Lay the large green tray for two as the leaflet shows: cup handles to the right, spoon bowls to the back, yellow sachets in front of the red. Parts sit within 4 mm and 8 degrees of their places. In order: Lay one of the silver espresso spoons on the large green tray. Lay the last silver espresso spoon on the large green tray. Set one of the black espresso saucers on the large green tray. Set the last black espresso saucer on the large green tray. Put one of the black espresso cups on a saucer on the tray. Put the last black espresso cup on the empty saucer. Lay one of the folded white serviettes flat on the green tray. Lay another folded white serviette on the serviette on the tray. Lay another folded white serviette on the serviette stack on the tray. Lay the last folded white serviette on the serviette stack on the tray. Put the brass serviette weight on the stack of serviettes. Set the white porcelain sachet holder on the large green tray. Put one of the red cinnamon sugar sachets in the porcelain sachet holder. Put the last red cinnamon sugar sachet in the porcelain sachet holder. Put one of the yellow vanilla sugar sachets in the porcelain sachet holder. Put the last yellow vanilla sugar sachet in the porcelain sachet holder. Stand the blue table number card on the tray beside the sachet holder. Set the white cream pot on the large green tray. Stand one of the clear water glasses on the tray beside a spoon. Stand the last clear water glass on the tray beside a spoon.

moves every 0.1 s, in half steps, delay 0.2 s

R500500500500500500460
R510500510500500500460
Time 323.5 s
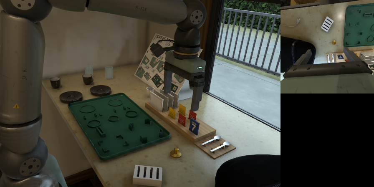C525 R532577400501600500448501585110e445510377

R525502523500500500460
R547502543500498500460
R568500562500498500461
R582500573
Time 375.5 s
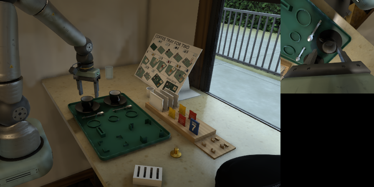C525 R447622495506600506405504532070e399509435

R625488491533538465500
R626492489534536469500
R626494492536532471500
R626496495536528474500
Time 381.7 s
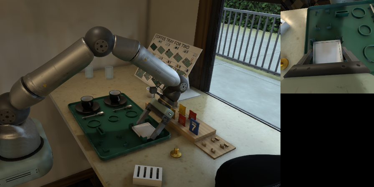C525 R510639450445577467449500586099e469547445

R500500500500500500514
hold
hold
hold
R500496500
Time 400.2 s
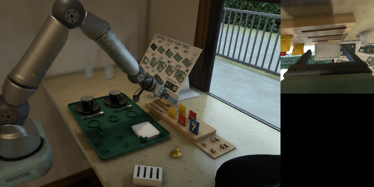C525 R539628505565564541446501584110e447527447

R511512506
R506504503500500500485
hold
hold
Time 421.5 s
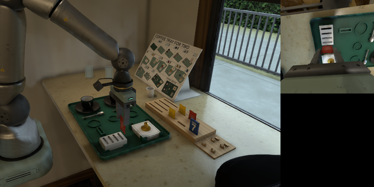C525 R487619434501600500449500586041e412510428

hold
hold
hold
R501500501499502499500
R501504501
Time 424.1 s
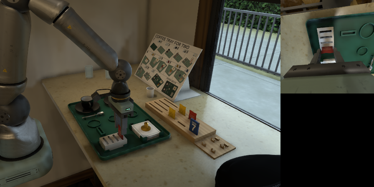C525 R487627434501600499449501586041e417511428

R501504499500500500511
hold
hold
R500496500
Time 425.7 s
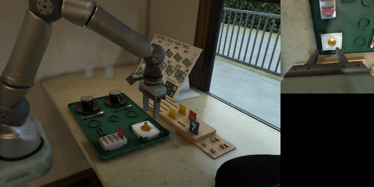C525 R518617448501600500448501585056e438519431

R614508548
R612508547501498499500
R600512545501498499500
R581516541
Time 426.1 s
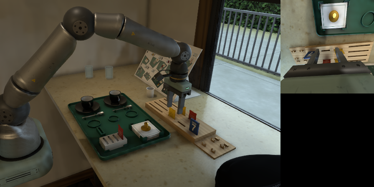C525 R545618461500600499446501584054e464540438

R553520526
R528522512
hold
R503502500
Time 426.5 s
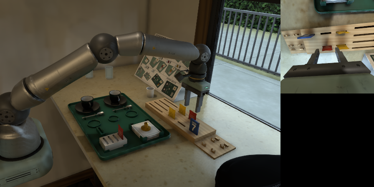C525 R560621468500600500445501584054e474554443

hold
hold
R499506501500498500500
R500512503
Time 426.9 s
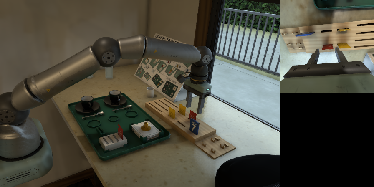C525 R561623468501600500445501584054e475556444

R500524503
R500532500
R499526499
R500514500500500500483
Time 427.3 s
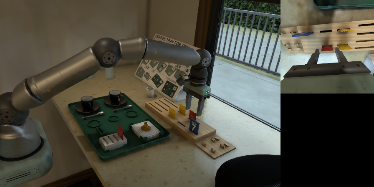C525 R561626469501600500445501583054e475556444

hold
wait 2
R500498500500500500493
R501482499500500500504
R501462499
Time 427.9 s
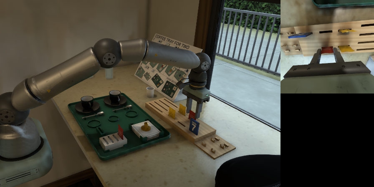C525 R561629469501600500445501583041e475557444

R501448499
R500442500
R492424497
R479412490
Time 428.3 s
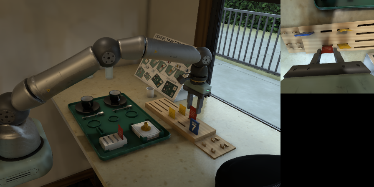C525 R561620468501600500445501583041e474555444

R462424481500502500500
R442450472
R417476461
R399492453501502501500
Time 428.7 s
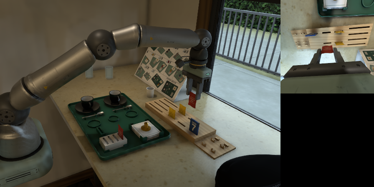C525 R557605466501600500445501584041e469547442

R389500449e402414459
R386502449499502501500e400426463
R385500450499502501500
R385498453
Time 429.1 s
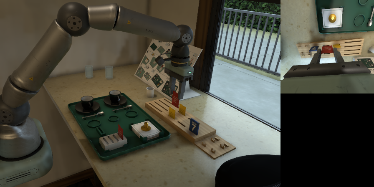C525 R533602455502600500446501584041e444523432

R386498449500502503500
R389498443
R395500446
R402504453499502501500
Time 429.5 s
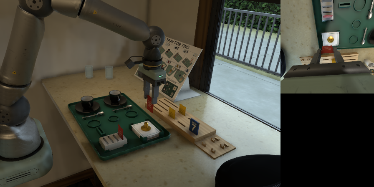C525 R507602444502600500448501585041e420512429

R417520463
R437542472
R461568480
R479580487
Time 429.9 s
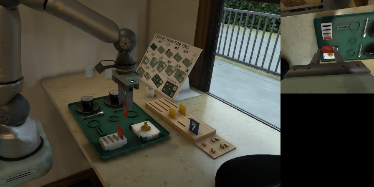C525 R487605434502600500448501586041e404509428

R492566494
R496542499
R497520500
hold
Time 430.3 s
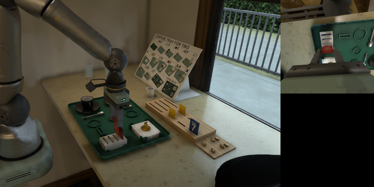C525 R483620432501600499449501586041e409509428

hold
hold
R500500500
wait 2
R499500501
hold
R500500500
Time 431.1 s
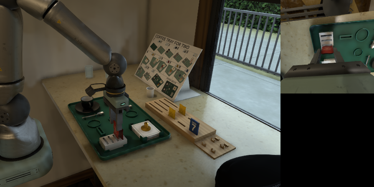C525 R483621432501600499448501586041e409510428

hold
hold
R499502499501502499500
R499506496
R499508496
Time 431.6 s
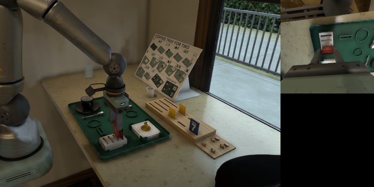C525 R482622432501600500449501586041e409510428

R501510499
R500510500
R499510501
R500510500
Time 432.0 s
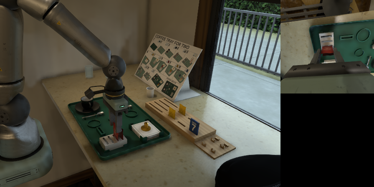C525 R482623431501600500449501586041e410510428

R500510500
R501510499
R501512499
R500512500
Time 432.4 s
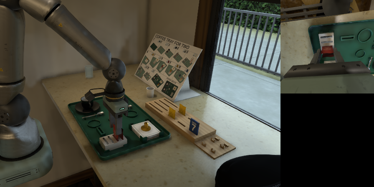C525 R482626431502600500449501586041e411510428

R499510499
R499506499
hold
hold
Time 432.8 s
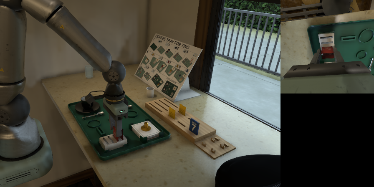C525 R482628431502600500449501586041e413510427

R500500500500500500500
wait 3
R500500500500500500514
R500500500500500500511
hold
hold
R500494500
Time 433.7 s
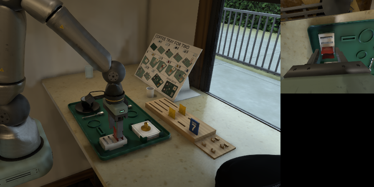C525 R482628431502600500449501586052e413510427

R499476499
R503464503
R514464512
R536470526500498503500
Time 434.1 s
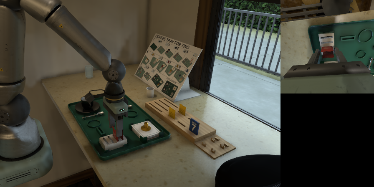C525 R482625431502600500449501586052e411510428

R564476546
R587486563500498500505
R595494575
R599500579500498500497
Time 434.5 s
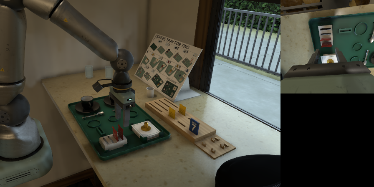C525 R493618439501600500448500586055e419512429

R602500579500496500500
R604500578
R601502578
R598508575500498497500
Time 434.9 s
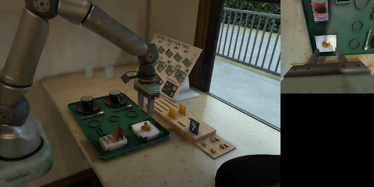C525 R515617456500600500446500584054e440520434

R588512565
R569514548501498499500
R542520526
R520520512
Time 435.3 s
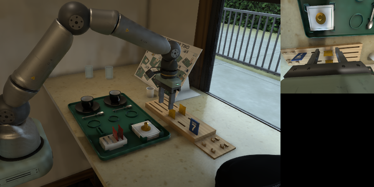C525 R534619470501600500446501584054e453530440

hold
hold
hold
R500500500
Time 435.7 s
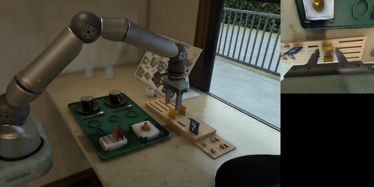C525 R539622474501600500445500584054e459536443

hold
R501506501
R503512500499500501500
R503524500
R503534500
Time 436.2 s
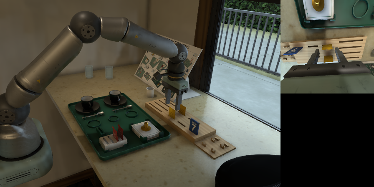C525 R540623474501600500445500584054e459536443

R501528501
R500516500500500500483
hold
R500502500500500500494
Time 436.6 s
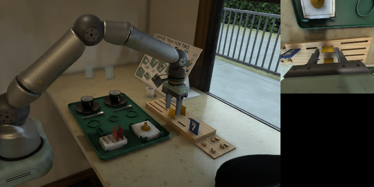C525 R540628474500600500445501584054e461538444

hold
R500500500
R500486500
R500468497
R500450497
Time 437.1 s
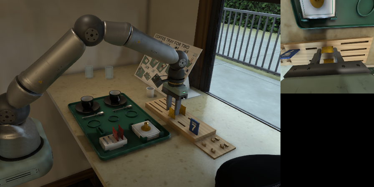C525 R540629474500600500445501584041e461538444

R500442500
R493424496
R482408490
R464420477
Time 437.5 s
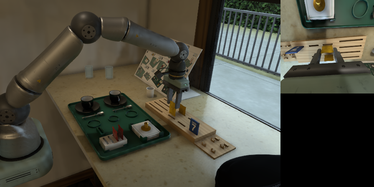C525 R540617474501600500445501584041e457534443

R448450464
R427474445500502500500
R409490432
R398496426
